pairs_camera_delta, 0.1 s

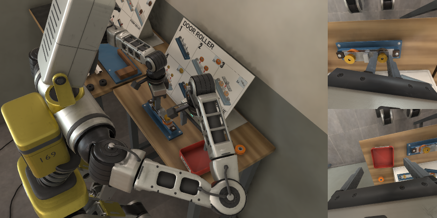R 98 78 992, -1 67 74, -56 -62 55, 110. L -30 -25 1242, -1 67 74, -29 -71 64, 24. Base. Camera 970, 1 -67 -74

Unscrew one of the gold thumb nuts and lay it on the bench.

R: position x=+0 y=+0 z=+0 | L: position x=-1 y=+0 z=+0 rotation rx=+0.0 ry=-0.3 rz=-0.4 grip=-24
